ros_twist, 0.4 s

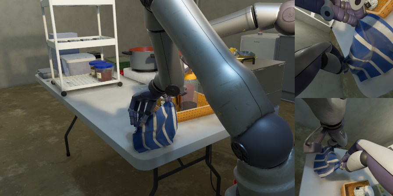R 527 248 164, 5 9 -99, 21 97 10, 0, tips 17 42 138, 23 55 138, 5 53 139, -12 53 134. L 482 370 93, -11 35 -93, -95 -32 -1, 0, tips 17 -43 138, 23 -58 139, 6 -55 139, -12 -53 134. Camera -368 519 481, 93 -20 -32, -22 -98 -3

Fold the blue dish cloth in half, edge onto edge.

right_twist: {linear: {x: -0.079, y: -0.017, z: 0.066}, angular: {x: -0.05, y: 0.09, z: 0.09}}
right_gripper: {position: 0.000}
right_thumb: {thumb_x: 0.000, thumb_y: 0.000, thumb_z: 0.000}
right_index: {index_x: 0.000, index_y: 0.000, index_z: 0.000}
right_middle: {middle_x: 0.000, middle_y: 0.000, middle_z: 0.000}
right_ring: {ring_x: 0.000, ring_y: 0.000, ring_z: 0.000}
left_twist: {linear: {x: -0.033, y: -0.017, z: 0.021}, angular: {x: -0.03, y: 0.13, z: -0.05}}
left_gripper: {position: 0.001}
left_thumb: {thumb_x: 0.000, thumb_y: 0.000, thumb_z: 0.000}
left_index: {index_x: 0.000, index_y: 0.000, index_z: 0.000}
left_middle: {middle_x: 0.000, middle_y: 0.000, middle_z: 0.000}
left_ring: {ring_x: 0.000, ring_y: 0.000, ring_z: 0.000}
